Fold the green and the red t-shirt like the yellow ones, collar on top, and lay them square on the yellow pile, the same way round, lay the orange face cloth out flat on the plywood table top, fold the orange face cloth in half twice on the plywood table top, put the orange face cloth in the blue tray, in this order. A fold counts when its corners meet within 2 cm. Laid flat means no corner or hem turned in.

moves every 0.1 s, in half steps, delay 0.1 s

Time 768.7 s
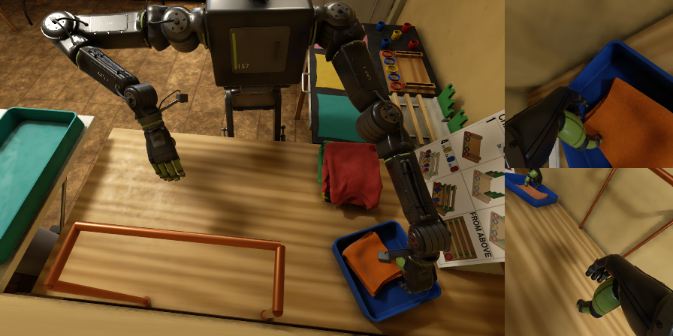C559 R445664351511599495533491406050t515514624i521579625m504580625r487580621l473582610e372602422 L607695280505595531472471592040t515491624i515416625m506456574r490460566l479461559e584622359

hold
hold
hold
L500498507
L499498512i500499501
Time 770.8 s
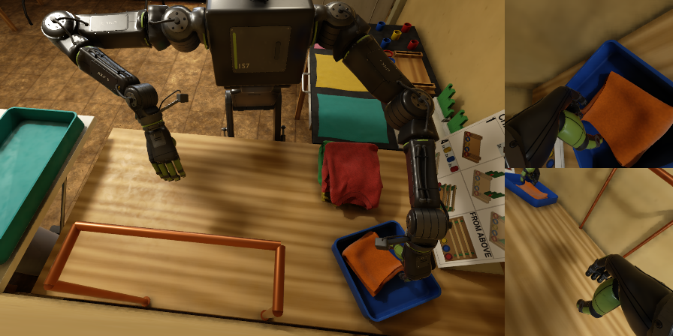C559 R445664351511599495533492406050t515514624i521579625m504580625r487580621l473582610e372602422 L605689287505595532471471591040t515491624i515415626m506456574r490460566l479461559e604620369

hold
hold
hold
L500498500t500497500i500503500
L502498497499500502500t500496500
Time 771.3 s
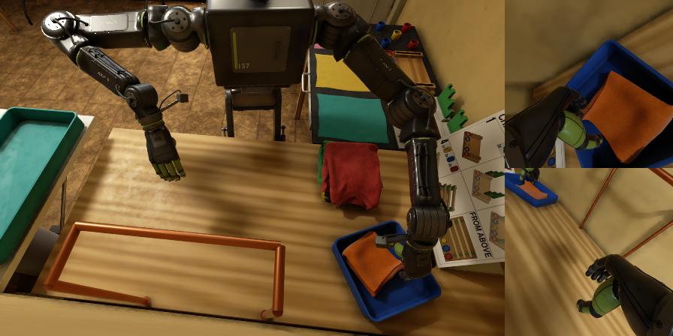C559 R445664351511599495533492406050t515514624i521579625m504580625r487580621l473582610e372602422 L605688288505595532471471591039t515491624i515416626m506456574r490460566l479461559e605620369

L502500494i500504500
L502502494t500496500i500504500
L502500494i500504500
L503498495t500491500i500505500
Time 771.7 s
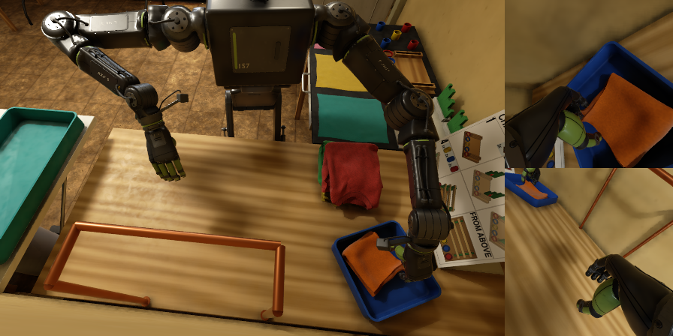C559 R445664351511599495533492406050t515514624i521579625m504580625r487580621l473582610e372602422 L605689286505595532472471591032t515486624i515421626m506456574r490460566l479461559e602620368

L502498497t500496500i500505500
L502500497t500491500i500506500
L503500495t500496500i500506500
L503500495t499491500i499507500
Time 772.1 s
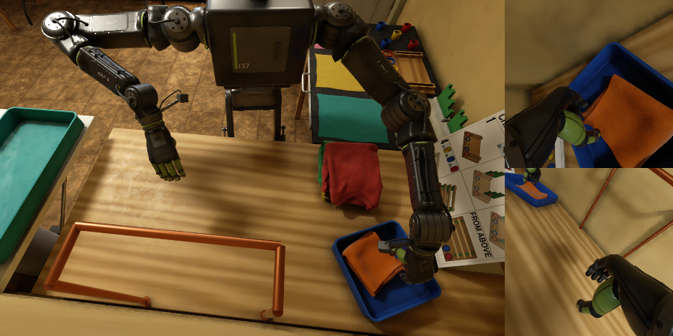C559 R445664351511599495533492406050t515514624i521579625m504580625r487580621l473582610e372602422 L606689285505595532472471591021t516478625i516427626m506456574r490460566l479461559e600621366

L502500497t499496500i499507500
L504500498t500491500i500507500
L504500498t500495500i501508500
L503500495t500495500i501508500
